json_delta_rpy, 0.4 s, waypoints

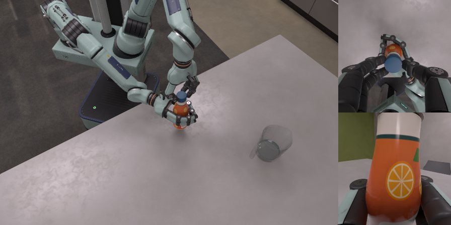R 475 619 141, 23 97 -1, 97 -23 1, 0, tips 0 -10 174, 15 0 175, -15 1 176. L 459 559 260, 0 0 -100, 79 -62 0, 30, tips 0 26 176, 15 -28 178, -15 -24 177. Camera 1088 688 1085, -54 -15 -83, -27 96 0

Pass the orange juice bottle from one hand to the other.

{"right": {"position": {"x": -0.8, "y": -0.9, "z": 0.7}, "rotation": {"roll": 0.0, "pitch": 0.0, "yaw": 1.0}, "thumb": {"thumb_x": 0.0, "thumb_y": 16.8, "thumb_z": -8.1}, "index": {"index_x": 0.0, "index_y": -12.1, "index_z": -5.4}, "middle": {"middle_x": 0.0, "middle_y": -11.9, "middle_z": -5.1}}, "left": {"position": {"x": 0.4, "y": 0.3, "z": 3.6}, "rotation": {"roll": 0.0, "pitch": -0.1, "yaw": -0.7}, "grip": 0.21, "thumb": {"thumb_x": 0.0, "thumb_y": 1.9, "thumb_z": -0.5}, "index": {"index_x": 0.0, "index_y": -1.0, "index_z": 0.0}, "middle": {"middle_x": 0.0, "middle_y": -0.9, "middle_z": -0.1}}}
